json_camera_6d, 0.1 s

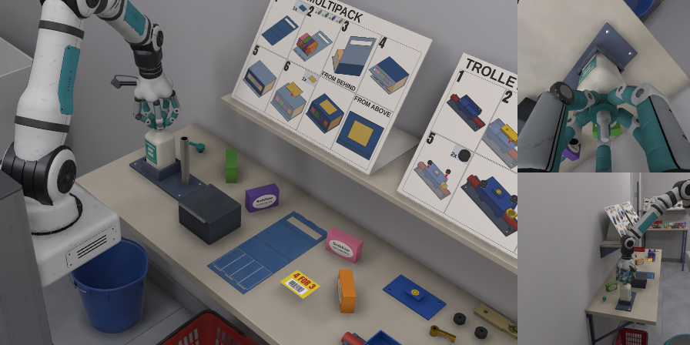R -267 -138 1966, 4 77 64, 86 -36 37, 28, tips 0 -21 145, 21 -7 145, 13 18 145, -13 18 145, -20 -7 145. Base. Camera 1238, 4 -80 -59
{"arm": {"position": [-0.267, -0.138, 1.966], "rotation": [-0.513, -0.529, 0.677, 0.857, -0.356, 0.371], "gripper": 0.028, "thumb": [0.000, -0.021, 0.145], "index": [0.021, -0.007, 0.145], "middle": [0.013, 0.018, 0.145], "ring": [-0.013, 0.018, 0.145], "little": [-0.020, -0.007, 0.145]}, "base": [0.000, 0.000, 0.000]}

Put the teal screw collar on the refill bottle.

{"arm": {"position": [-0.267, -0.135, 1.968], "rotation": [-0.365, -0.573, 0.734, 0.930, -0.263, 0.256], "gripper": 0.013, "thumb": [0.001, -0.013, 0.141], "index": [0.010, -0.001, 0.139], "middle": [0.004, 0.007, 0.138], "ring": [-0.005, 0.008, 0.139], "little": [-0.010, -0.004, 0.141]}, "base": [0.000, 0.000, 0.000]}
